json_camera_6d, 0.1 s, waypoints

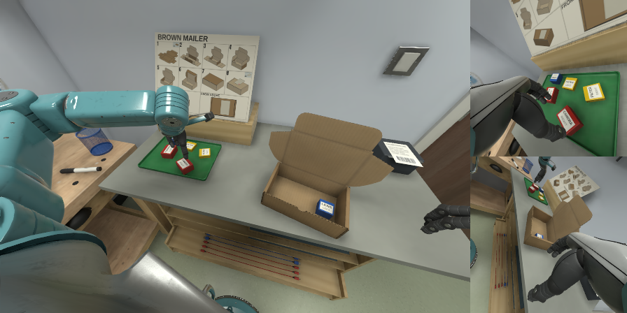R 395 163 265, 0 71 70, -51 -60 61, 85, tips 15 -3 124, 21 97 125, 4 97 125. L -187 -26 533, 0 72 70, 63 54 -56, 65, tips 15 -6 125, 21 -87 126, 4 -86 126. Base. Head 29 44. Camera 1335, 0 -72 -70
{"right": {"position": [0.395, 0.163, 0.265], "rotation": [-0.858, 0.363, -0.365, -0.514, -0.601, 0.612], "gripper": 0.085, "thumb": [0.015, -0.003, 0.124], "index": [0.021, 0.097, 0.125], "middle": [0.004, 0.097, 0.125]}, "left": {"position": [-0.187, -0.026, 0.533], "rotation": [0.774, -0.440, 0.456, 0.633, 0.539, -0.555], "gripper": 0.065, "thumb": [0.015, -0.006, 0.125], "index": [0.021, -0.087, 0.126], "middle": [0.004, -0.086, 0.126]}, "base": [0.000, 0.000, 0.000], "head": [0.503, 0.771]}

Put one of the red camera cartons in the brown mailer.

{"right": {"position": [0.395, 0.163, 0.265], "rotation": [-0.857, 0.363, -0.365, -0.515, -0.601, 0.612], "gripper": 0.084, "thumb": [0.015, -0.003, 0.124], "index": [0.021, 0.097, 0.125], "middle": [0.004, 0.097, 0.125]}, "left": {"position": [-0.187, 0.003, 0.564], "rotation": [0.775, -0.438, 0.456, 0.632, 0.540, -0.555], "gripper": 0.067, "thumb": [0.015, -0.006, 0.125], "index": [0.021, -0.088, 0.126], "middle": [0.004, -0.088, 0.126]}, "base": [0.000, 0.000, 0.000], "head": [0.491, 0.767]}
